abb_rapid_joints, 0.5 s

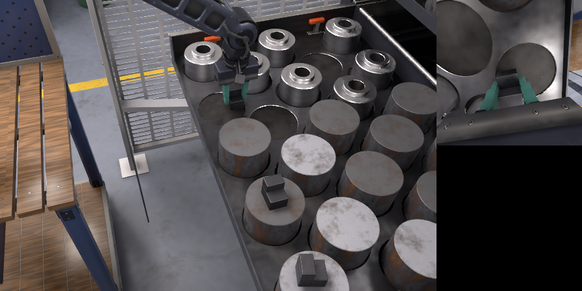R joints -87 45 5 84 -5 52 94, 136 752 31, 0 0 -100, 0 -100 0, 40. Camera 940 455 801, -63 19 -75, 29 96 0
MoveAbsJ [-86.9,44.9,5.3,83.6,-4.9,51.6,93.8], vmax, fine, tool0;
g_MoveTo 39.9;

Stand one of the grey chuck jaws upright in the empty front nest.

MoveAbsJ [-87.0,45.7,5.2,83.8,-4.9,50.7,93.8], vmax, fine, tool0;
g_MoveTo 53.9;
